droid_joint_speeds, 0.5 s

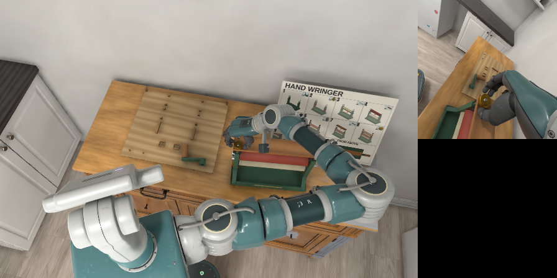R joints 83 99 -100 114 115 -49 -55, 374 -349 258, -1 0 -100, 57 82 0, 32, tips 15 23 124, 24 70 125, 6 70 125, -10 40 66, -22 39 59. Torso joints 886. Base. Camera -107 -113 1256, 47 -13 -88, -30 -95 -2

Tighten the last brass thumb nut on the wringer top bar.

[-0.02, -0.60, 0.09, -0.54, 0.20, -1.21, -1.65, 0.67, 0.000, 0.000, 0.000, 0.000, 0.000, 0.000, 0.000, 0.000, 0.000, 0.000, 0.000, 0.002, 0.000, 0.000, 0.000, 0.001, 0.000, 0.000, 0.000]
